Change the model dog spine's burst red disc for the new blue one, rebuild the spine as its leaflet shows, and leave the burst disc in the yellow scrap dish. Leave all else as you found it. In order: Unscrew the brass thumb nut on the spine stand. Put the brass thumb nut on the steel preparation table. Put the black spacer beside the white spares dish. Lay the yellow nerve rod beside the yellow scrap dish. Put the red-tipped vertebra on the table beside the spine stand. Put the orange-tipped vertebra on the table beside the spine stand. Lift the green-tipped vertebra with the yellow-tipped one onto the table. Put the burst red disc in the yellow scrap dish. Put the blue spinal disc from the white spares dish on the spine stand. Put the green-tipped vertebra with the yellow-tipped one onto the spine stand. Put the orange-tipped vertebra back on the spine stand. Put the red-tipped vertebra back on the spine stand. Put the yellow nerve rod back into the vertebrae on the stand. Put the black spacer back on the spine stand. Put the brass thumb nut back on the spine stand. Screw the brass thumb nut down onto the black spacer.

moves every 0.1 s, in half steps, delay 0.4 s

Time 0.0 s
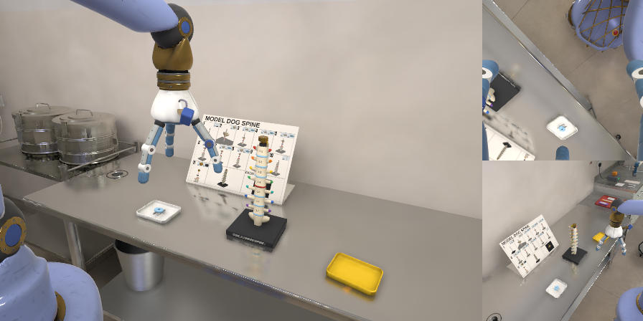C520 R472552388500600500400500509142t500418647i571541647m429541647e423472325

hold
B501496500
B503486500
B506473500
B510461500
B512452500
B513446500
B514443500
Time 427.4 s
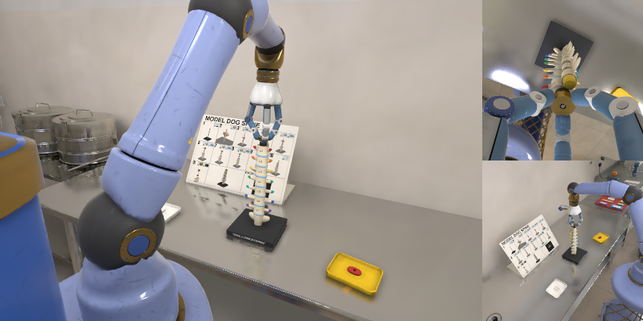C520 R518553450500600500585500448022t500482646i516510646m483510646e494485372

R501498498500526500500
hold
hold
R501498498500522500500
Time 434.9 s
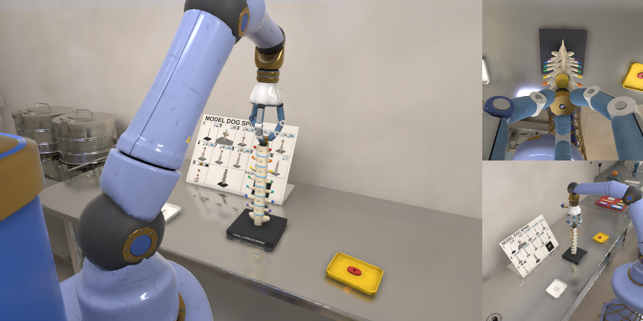C520 R518553450500600500559500420021t500482646i516509646m484510646e492485372

Ri468487477m526478478
R501498498500502500500
hold
Rt500519490i475489485m522484486
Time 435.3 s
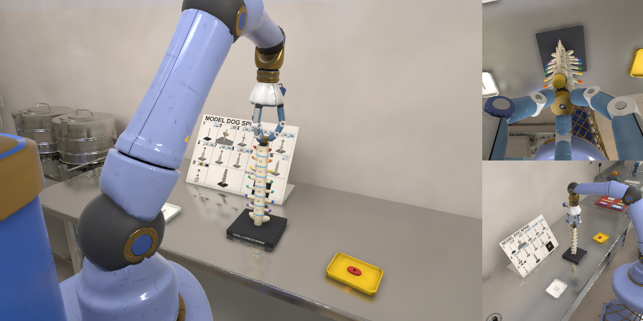C520 R519553450500600500543500410021t500482646i516509646m484510646e491485373

R500498500t500507497i491496496m508493496
Rt500499500i500501500m499500500
Rt500499500i501501500m499500500
Rt500499500i501501500m499500500
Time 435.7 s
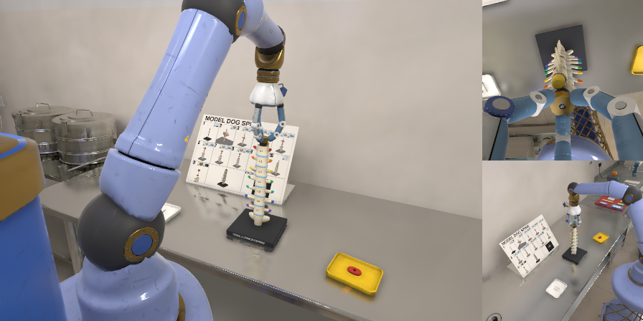C520 R519553450500600500543500409021t500482646i516508646m484510646e491485373

Rt500498499i501501499m498500499
Rt500495500i505503500m495502500
Rt500488500i510506500m489505500
Rt500485500i514509500m486508500
Rt500483500i515510500m484509500
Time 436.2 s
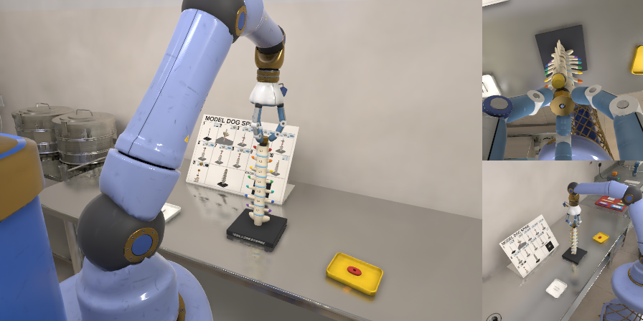C520 R519553450500600500542500409026t500479647i518509646m482512646e491485373

Rt500483500i516510500m484509500
Rt500483500i516510500m484509500
Rt500482500i516509500m484509500
Rt500482500i516509500m484509500
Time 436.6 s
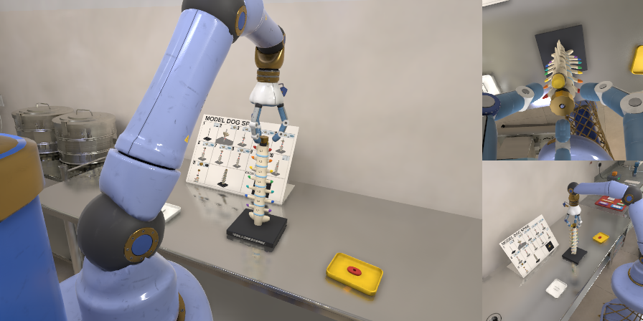C520 R519553450500600500542500409053t500465646i529516646m470517646e491485373

Rt500483500i516509500m484509500
Rt500482500i516509500m484509500
Rt500483500i515509500m486508500
hold
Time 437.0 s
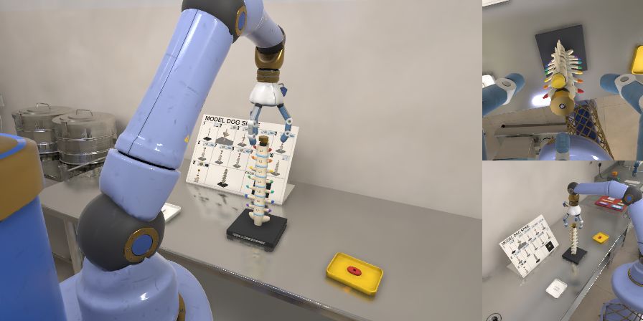C520 R519553450500600500542500409098t500443647i549528647m451528647e491485373

hold
Rt500501500
Rt500501500
hold
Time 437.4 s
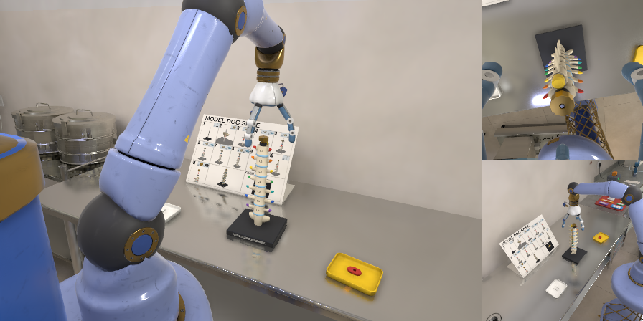C520 R519553450500600500542500409142t500419647i569540647m431540647e491485373

R498498499
R499494497
R499490497
R501484498
R502480501
R500474500
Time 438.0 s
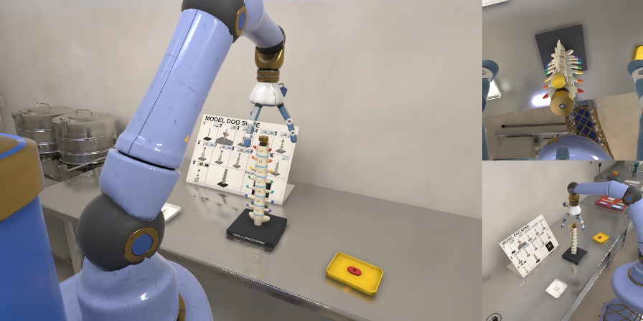C520 R518553450500600500542500409142t500418647i571541647m429541647e491485373

R499472497
R498464495
R496460494
R496456489e500494491
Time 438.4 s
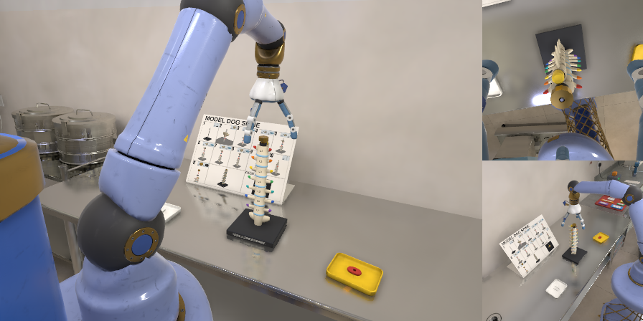C520 R519550450500600500542500409142t500418647i571541647m429541647e491484372

R492454483500498500500
R490450474500492500500
R485452465498484499500
R482458455498478499500
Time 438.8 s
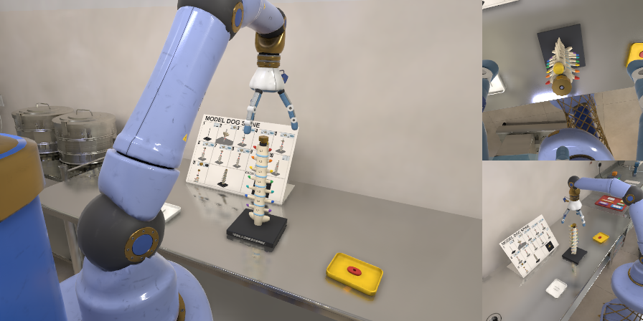C520 R518543449500600500542500409142t500418647i571541647m429541647e490484372

R478464449500476500500
R476470444499474502500
R474476441497472501500
R475484443497474501500
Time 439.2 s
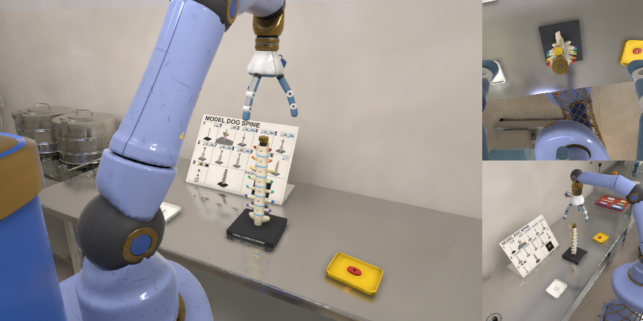C520 R516533444501600500547500412142t500418647i571541647m429541647e488481368

R477490448500478500500
R478492456500482500500
R481494459499486502500
R483496464497488501500
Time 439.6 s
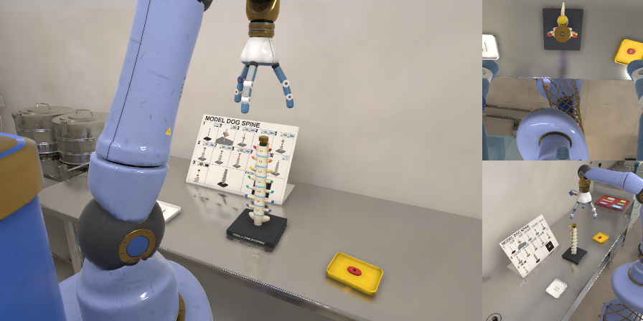C520 R511526432501600500563500422142t500418647i571541647m429541647e480476357

R487496470497490501500
R489498476
R491498481500498500500
R494498484
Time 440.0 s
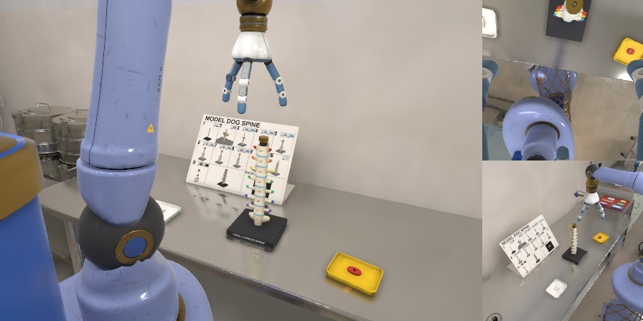C520 R507525422501600501573500432142t500418647i571541647m429541647e472473349

R496498489
hold
R501500498
hold
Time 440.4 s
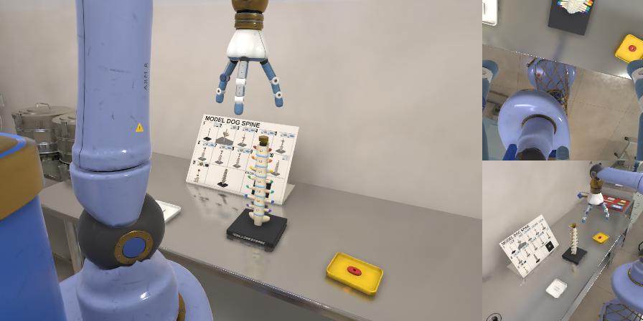C520 R504524417501600500576500436142t500418647i571541647m429541647e467472345

hold
hold
hold
hold
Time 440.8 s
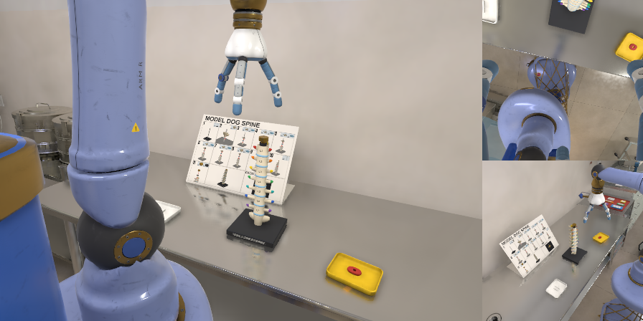C520 R504524415500600500576500436142t500418647i571541647m429541647e466472344

hold
hold
hold
hold
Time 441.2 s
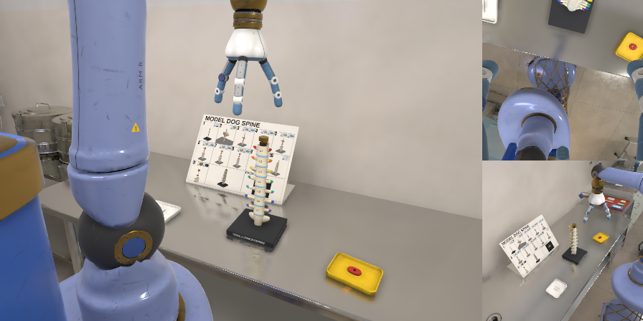C520 R504524415500600500576500436142t500418647i571541647m429541647e466472344

hold
hold
hold
hold
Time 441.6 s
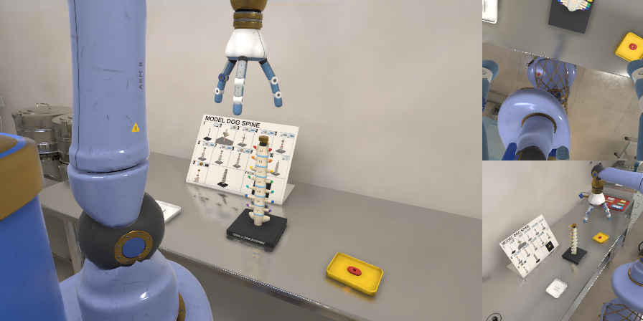C520 R504524415500600500576500436142t500418647i571541647m429541647e466472344

done
